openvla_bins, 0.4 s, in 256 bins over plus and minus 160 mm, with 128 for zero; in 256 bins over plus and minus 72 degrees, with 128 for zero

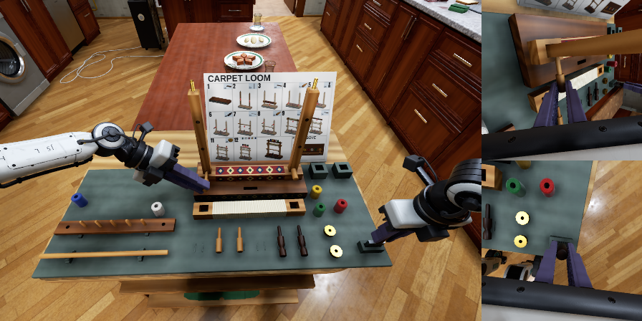R 340 181 536, 0 56 83, 100 -3 2, 19. L -106 73 622, 71 45 54, 71 -50 -50, 15. Base. Head 0 49. Camera 612, 0 -66 -75

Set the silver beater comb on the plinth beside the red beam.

128 128 128 128 128 128 16 128 121 134 128 128 128 15 128 128 128 128 128
